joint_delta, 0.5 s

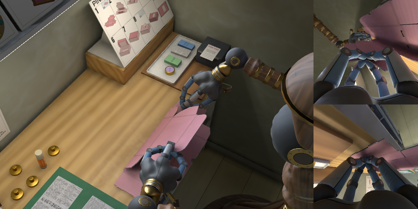R joints -27 -23 27 121 36 -72 -88, 501 -178 824, 44 43 -79, -11 89 43, 0, tips 0 -7 179, 9 2 180, -1 10 181, -11 0 179. L joints 11 -20 11 118 77 -100 -88, 411 113 931, 20 -93 -31, -2 31 -95, 6, tips 0 14 171, 11 2 169, 0 -12 169, -12 -1 169. Torso joints 459. Base. Camera 122 736 1983, 32 -56 -77, -85 -53 4

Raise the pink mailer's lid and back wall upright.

R500501499497499501500500t500525483i463498472m501463472r534499475 L513433500448540565213494t500496497i488495492m500510494r511502493 B500500500
